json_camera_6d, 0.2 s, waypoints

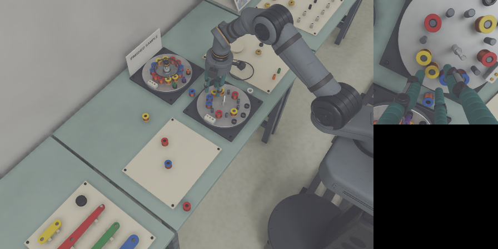R 111 -145 1421, -5 54 84, 59 70 -41, 40. Base. Camera 2035, -2 -55 -84
{"arm": {"position": [0.111, -0.145, 1.421], "rotation": [0.805, -0.476, 0.354, 0.591, 0.696, -0.408], "gripper": 0.040}, "base": [0.000, 0.000, 0.000]}

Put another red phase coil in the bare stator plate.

{"arm": {"position": [0.082, -0.125, 1.396], "rotation": [0.845, -0.434, 0.313, 0.533, 0.727, -0.433], "gripper": 0.046}, "base": [0.000, 0.000, 0.000]}
